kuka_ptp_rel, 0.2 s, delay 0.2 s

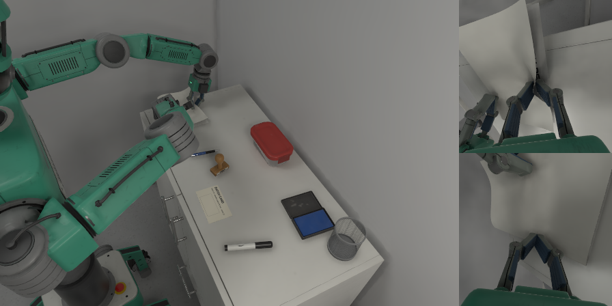R joints 95 -16 57 66 -85 -22 109, 525 249 834, 25 60 -76, -29 -70 -65, 0. L joints 96 2 19 32 -21 -83 -89, 645 258 833, -28 4 -96, 95 -14 -29, 3. Torso joints 291. Base. Camera 161 -704 1709, 38 56 -73, 83 -56 1

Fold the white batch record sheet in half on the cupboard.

R: PTP_REL {A1 2.43, A2 1.61, A3 -0.06, A4 3.39, A5 -0.63, A6 0.30, A7 2.06}
R: GRIP(0.3)
L: PTP_REL {A1 0.86, A2 0.12, A3 0.01, A4 0.99, A5 0.01, A6 0.10, A7 0.21}
L: GRIP(0.2)
SET_torso({t1 -4.7})
